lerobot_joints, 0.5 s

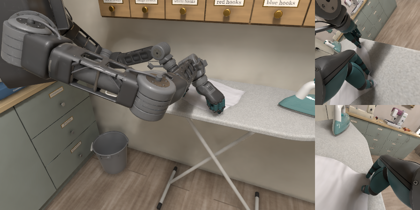R joints 65 33 -82 86 33 -91 127, 632 -213 895, 21 12 -97, 38 -92 -3, 13, tips 15 28 125, 15 69 126, 6 43 74, -10 41 66. L joints 32 9 -43 92 31 -71 -21, 549 -35 895, 16 9 -98, -46 89 0, 9, tips 15 -29 124, 15 -63 125, 6 -43 74, -10 -41 66. Torso joints 389. Base. Camera 188 -823 1407, 24 79 -56, 95 -32 -4
{"right_j1.pos": 64.6, "right_j2.pos": 33.3, "right_j3.pos": -82.2, "right_j4.pos": 85.8, "right_j5.pos": 32.8, "right_j6.pos": -90.6, "right_j7.pos": 127.4, "right_grip.pos": 14, "right_thumb_x.pos": 14.8, "right_thumb_y.pos": 27.9, "right_thumb_z.pos": 124.6, "right_index_x.pos": 14.8, "right_index_y.pos": 68.7, "right_index_z.pos": 125.6, "right_middle_x.pos": 6.4, "right_middle_y.pos": 43.4, "right_middle_z.pos": 74.4, "right_ring_x.pos": -10.2, "right_ring_y.pos": 40.6, "right_ring_z.pos": 65.9, "left_j1.pos": 32.1, "left_j2.pos": 9.3, "left_j3.pos": -42.6, "left_j4.pos": 91.9, "left_j5.pos": 31.5, "left_j6.pos": -71.1, "left_j7.pos": -20.7, "left_grip.pos": 10, "left_thumb_x.pos": 15.4, "left_thumb_y.pos": -28.8, "left_thumb_z.pos": 124.4, "left_index_x.pos": 15.3, "left_index_y.pos": -63.2, "left_index_z.pos": 125.5, "left_middle_x.pos": 6.1, "left_middle_y.pos": -43.3, "left_middle_z.pos": 74.5, "left_ring_x.pos": -9.7, "left_ring_y.pos": -40.7, "left_ring_z.pos": 65.9, "t1.pos": 388.8, "forward.pos": 0.0, "left.pos": 0.0, "turn_left.pos": 0.0}

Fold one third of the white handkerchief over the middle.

{"right_j1.pos": 64.1, "right_j2.pos": 32.6, "right_j3.pos": -82.2, "right_j4.pos": 86.4, "right_j5.pos": 32.8, "right_j6.pos": -91.3, "right_j7.pos": 128.2, "right_grip.pos": 4, "right_thumb_x.pos": 15.0, "right_thumb_y.pos": 37.1, "right_thumb_z.pos": 124.6, "right_index_x.pos": 14.8, "right_index_y.pos": 66.7, "right_index_z.pos": 125.7, "right_middle_x.pos": 6.2, "right_middle_y.pos": 43.4, "right_middle_z.pos": 73.9, "right_ring_x.pos": -10.2, "right_ring_y.pos": 40.6, "right_ring_z.pos": 66.0, "left_j1.pos": 32.8, "left_j2.pos": 8.3, "left_j3.pos": -43.1, "left_j4.pos": 90.1, "left_j5.pos": 30.9, "left_j6.pos": -70.9, "left_j7.pos": -20.6, "left_grip.pos": 0, "left_thumb_x.pos": 15.1, "left_thumb_y.pos": -36.6, "left_thumb_z.pos": 124.6, "left_index_x.pos": 16.2, "left_index_y.pos": -54.1, "left_index_z.pos": 125.8, "left_middle_x.pos": 6.0, "left_middle_y.pos": -43.4, "left_middle_z.pos": 74.6, "left_ring_x.pos": -9.7, "left_ring_y.pos": -40.6, "left_ring_z.pos": 66.0, "t1.pos": 388.4, "forward.pos": -0.1, "left.pos": -0.1, "turn_left.pos": 0.0}
